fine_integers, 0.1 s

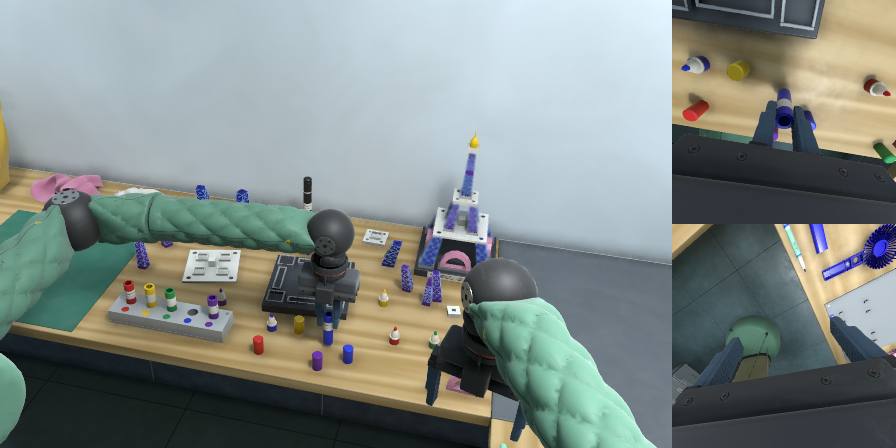R 537 -442 1049, 0 0 -100, 0 -100 0, 110. L 776 -83 869, 0 -1 -100, 28 -96 1, 20. Base. Camera -110 -560 1767, 74 39 -55, 48 -87 3
53695,-44173,104853,-31395,-8,41,11000,77576,-8312,86865,31055,4356,19,1992,0,0,0

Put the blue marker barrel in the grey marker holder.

53681,-44173,104863,-31395,-10,34,11000,77534,-8136,90494,31060,4358,41,21,1,-2,-1
